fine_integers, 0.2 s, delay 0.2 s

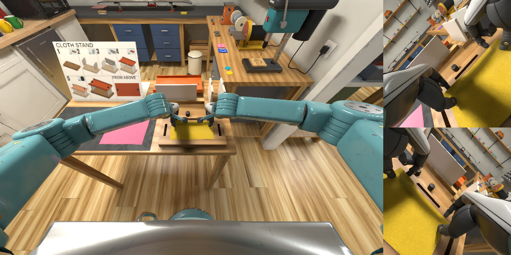R 531 -82 49, 0 0 -100, 99 13 0, 12, tips 15 28 124, 15 66 125, 6 44 74. L 531 79 48, 0 0 -100, -99 12 0, 13, tips 15 -27 124, 15 -66 125, 7 -44 74. Base. Head 0 53. Camera 140 0 520, 60 0 -80, 0 -100 0
53063,-8168,4931,-20732,-23579,10,1237,1519,2757,12437,1533,6623,12494,627,4364,7404,53119,7871,4756,20832,-23504,-37,1251,1485,-2738,12382,1527,-6586,12550,661,-4391,7413,0,0,0,16,9261

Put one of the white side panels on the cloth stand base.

52972,-8475,8329,-20580,-23710,8,1228,1507,2776,12447,1488,6594,12559,618,4382,7403,53101,7663,8297,20625,-23680,-46,1245,1482,-2780,12386,1465,-6623,12498,657,-4398,7432,-1,12,0,24,9255
